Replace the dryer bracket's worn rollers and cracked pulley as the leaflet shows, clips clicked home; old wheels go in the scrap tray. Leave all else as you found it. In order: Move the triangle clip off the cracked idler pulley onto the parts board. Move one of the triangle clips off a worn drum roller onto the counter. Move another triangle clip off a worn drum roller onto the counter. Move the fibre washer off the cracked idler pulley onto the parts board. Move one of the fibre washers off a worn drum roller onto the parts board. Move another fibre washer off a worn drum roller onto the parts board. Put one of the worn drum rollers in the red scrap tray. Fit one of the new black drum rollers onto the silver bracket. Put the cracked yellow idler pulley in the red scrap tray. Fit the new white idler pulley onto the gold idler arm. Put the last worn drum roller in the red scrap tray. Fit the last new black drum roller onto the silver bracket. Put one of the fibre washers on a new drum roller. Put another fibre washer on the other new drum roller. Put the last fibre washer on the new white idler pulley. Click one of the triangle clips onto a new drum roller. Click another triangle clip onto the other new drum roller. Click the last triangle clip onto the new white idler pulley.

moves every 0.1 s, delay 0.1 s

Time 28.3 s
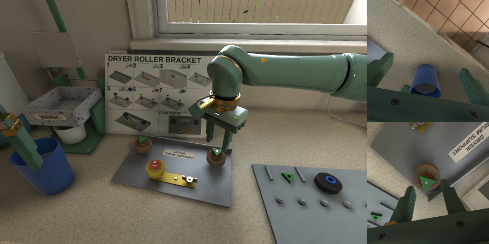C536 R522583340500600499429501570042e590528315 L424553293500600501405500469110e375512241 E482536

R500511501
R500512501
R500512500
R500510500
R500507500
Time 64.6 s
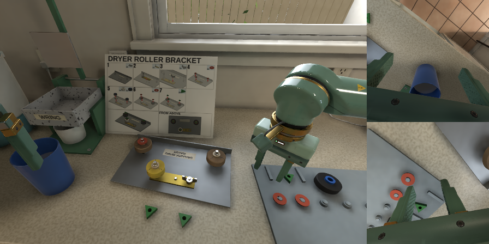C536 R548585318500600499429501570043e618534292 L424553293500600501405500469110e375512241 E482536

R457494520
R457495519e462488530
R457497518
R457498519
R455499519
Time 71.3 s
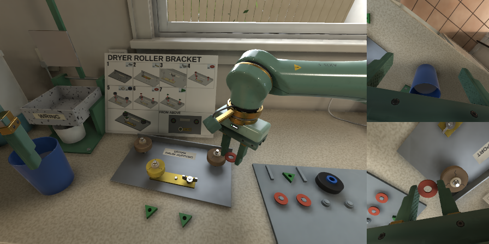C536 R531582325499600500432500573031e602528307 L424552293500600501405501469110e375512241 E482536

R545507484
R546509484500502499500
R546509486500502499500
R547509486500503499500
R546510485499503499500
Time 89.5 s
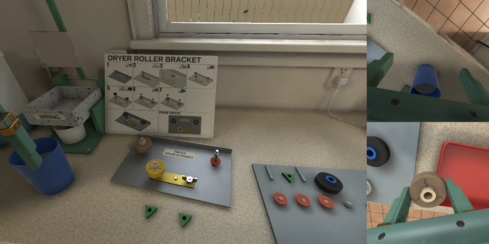C536 R675584299498600501596502527056e634542240 L424553293500600501405500469110e375512241 E482536

R522500495500509498500
R513500497500505499500
hold
hold
hold
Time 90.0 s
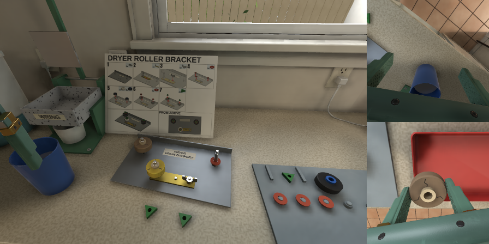C536 R685584296499600501599501514056e634540245 L424553293500600501405500469110e375512241 E482536

R500500500
R501500500500501500500
R503500500500501499500
R505501499
R510503497501501498500
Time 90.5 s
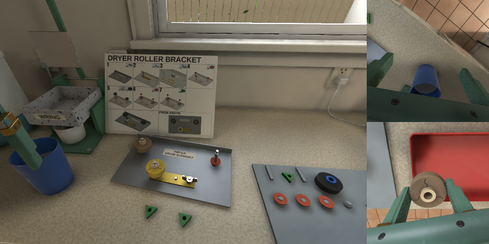C536 R686585296500600501599500513056e634540246 L424553293500600501405500469110e375512241 E482536

R515505494501502497500
R520507491501502495500
R523508489502502494500
R524509489502503494500
R524509490502503494500
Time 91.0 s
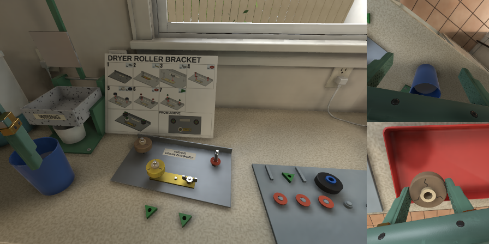C536 R695588292507600503599493510056e634542247 L424553293500600501405500469110e375512241 E482536

R524508492502503494500
R522508492502503495500
R518512495501502496500
R514517497501501497500
R509519499
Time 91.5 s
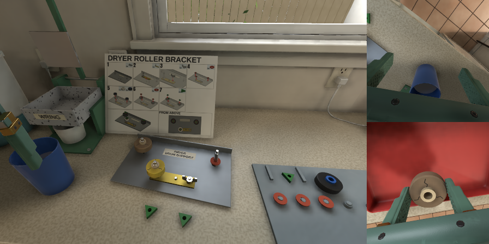C536 R706594289515599505599485505056e634544251 L424553293500600501405500469110e375512241 E482536

R504517498500500499500
R501512499
R500507499
hold
R500500499
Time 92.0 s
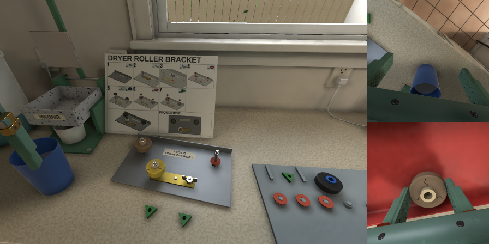C536 R708601288516599505599484505056e633547254 L424553293500600501405500469110e375512241 E482536

hold
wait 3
R500499501
hold
hold
hold
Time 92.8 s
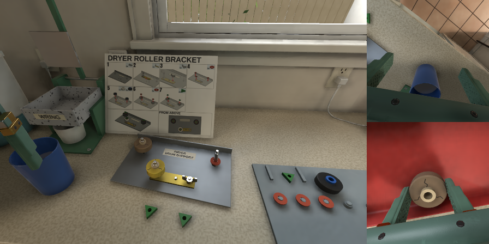C536 R708601288516599505599484505056e633547254 L424553293500600501405500469110e375512241 E482536

R500500499500500500515
hold
hold
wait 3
R499496500
R498491499
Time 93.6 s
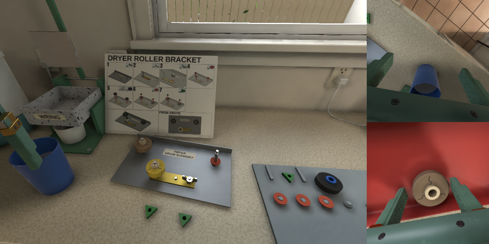C536 R708601288516599505599484505071e633547254 L424553293500600501405500469110e375512241 E482536

R496483499e501498490
R493476499
R485473501500497501500
R477476504499494501500
R470485509498491502500
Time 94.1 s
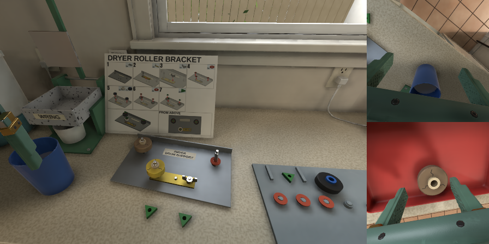C536 R705592288516599506599484506071e634544247 L424553293500600501405500469110e375512241 E482536

R464495513497488503500
R460500515497487504500
R459500515497486504500e499502488
R457499514498486504500
R457500514498487504500
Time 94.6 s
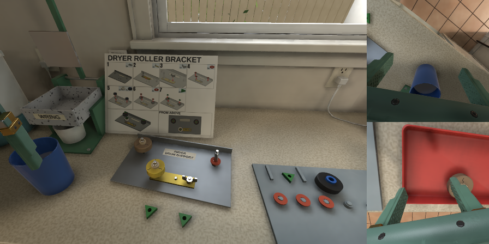C536 R686588295511599504596488527071e634543237 L424553293500600501405500469110e375512241 E482536

R457501512498487504500
R458500513498486504500e499501497
R458500513498486504500
R458500514498487504500
R458500514498487504500
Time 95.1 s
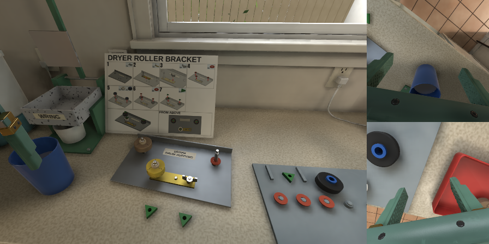C536 R665587302505600502587494550071e633543234 L424552293500600501405500469110e375512241 E482536

R459501514499487504500e501503507
R464504512499488504500
R472506509499491503500
R484508504500495502500
R493509501
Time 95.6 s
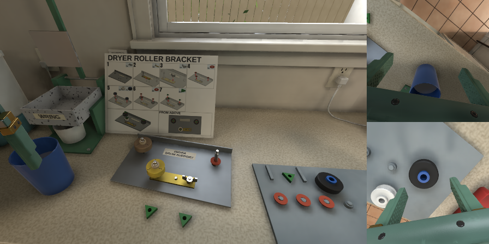C536 R646589308500600500575500567071e634543237 L424553293500600501405500469110e375512241 E482536

R499506499
R500502499
hold
hold
R500502500
R501505501
